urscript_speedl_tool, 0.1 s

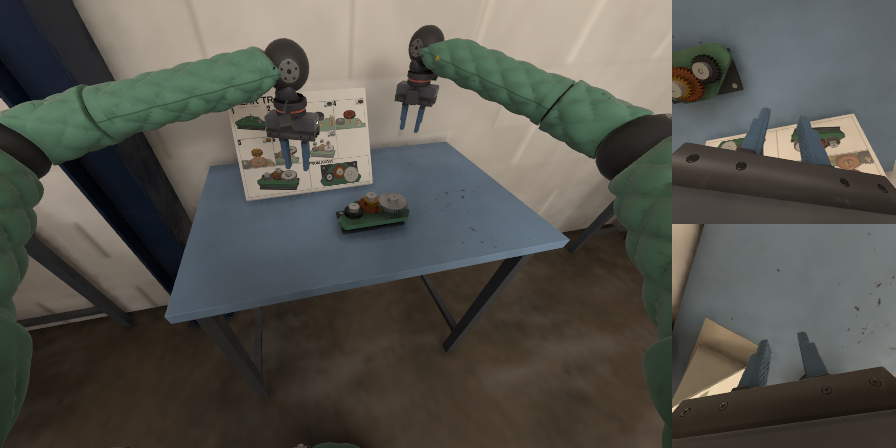R 234 306 784, 0 100 0, 86 0 -51, 35. L -97 309 552, 0 100 0, -98 0 21, 35. Camera 479, 0 68 73, 100 0 0

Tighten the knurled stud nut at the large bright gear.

halt
